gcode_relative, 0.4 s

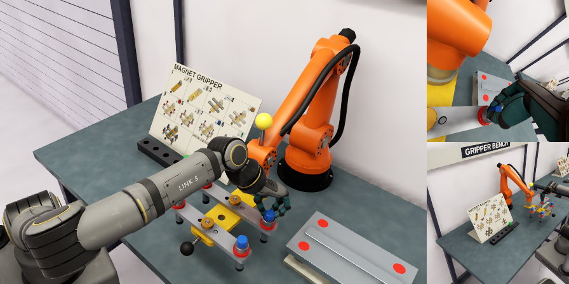R 510 -236 191, 0 -1 -100, 88 -47 0, 9, tips 14 27 103, 18 46 104, 4 53 104. Base. Camera 105 -602 782, 45 67 -60, 83 -55 1

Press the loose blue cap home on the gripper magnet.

G91 G1 X-1.0 Y0.2 Z-4.8 A0.0 B0.0 C0.0 S0.3
